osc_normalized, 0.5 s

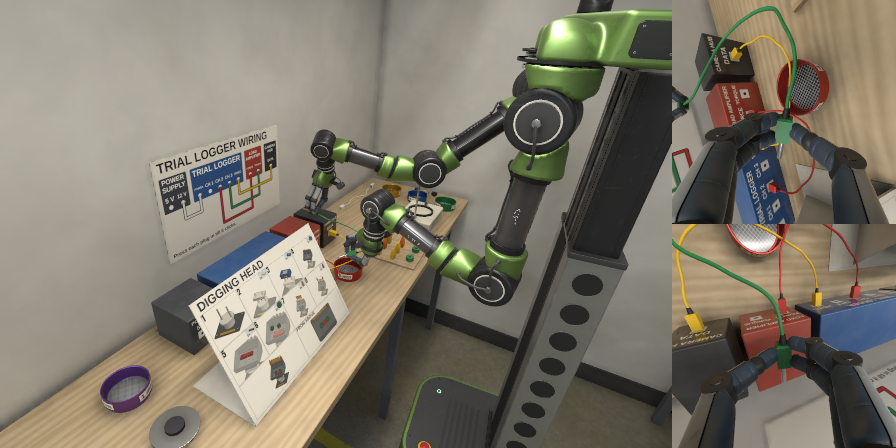R 689 -2 193, 15 34 -93, 9 93 35, 10, tips 0 -14 144, 12 13 146, -12 12 146. L 498 99 127, 57 -38 -73, -61 40 -69, 9, tips 0 13 144, 12 -13 146, -12 -14 146. Base. Camera 140 1046 766, 36 -81 -47, -91 -42 4

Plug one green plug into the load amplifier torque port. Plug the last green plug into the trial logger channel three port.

[-0.206, -0.021, -0.122, 0.110, 0.143, 0.253, 1.00, 0.000, 0.000, 0.000, 0.000, 0.000, 0.000, 0.000, 0.000, 0.000, 0.154, 0.013, -0.133, 0.386, 0.111, -0.715, 1.00, 0.000, 0.000, 0.000, 0.000, 0.000, 0.000, 0.000, 0.000, 0.000, 0.000, 0.000, 0.000]
